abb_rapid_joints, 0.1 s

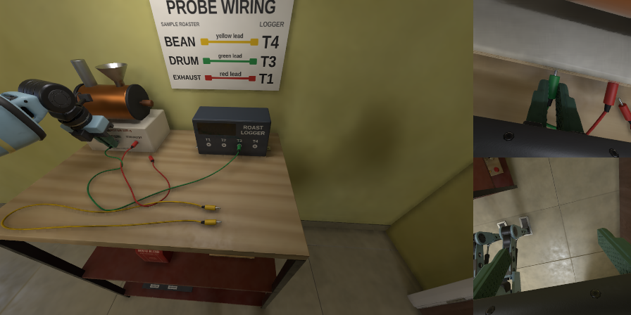R joints 71 126 -18 129 127 -91 21, 277 -439 191, 0 0 -100, 0 -100 0, 110. L joints 121 59 -80 72 82 -77 13, 652 487 59, 37 0 -93, 1 -100 0, 11. Torso joints 328. Base. Head 4 40. Camera 223 6 388, 76 6 -65, 7 -100 0
T_ROB_R: MoveAbsJ [70.9,125.9,-18.4,128.6,127.0,-91.1,21.1], vmax, fine, tool0;
T_ROB_R: g_MoveTo 110.0;
T_ROB_L: MoveAbsJ [121.1,59.4,-80.2,72.0,82.0,-77.1,13.3], vmax, fine, tool0;
T_ROB_L: g_MoveTo 11.2;
Set_torso [328.2];
Set_base [0.0,0.0,0.0];
Set_head [4.2,40.5];

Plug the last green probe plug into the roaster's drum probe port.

T_ROB_R: MoveAbsJ [70.4,125.8,-18.1,128.5,127.0,-91.0,21.3], vmax, fine, tool0;
T_ROB_L: MoveAbsJ [121.0,57.7,-80.1,69.2,81.8,-76.7,12.1], vmax, fine, tool0;
T_ROB_L: g_MoveTo 0.4;
Set_base [0.2,0.0,0.0];
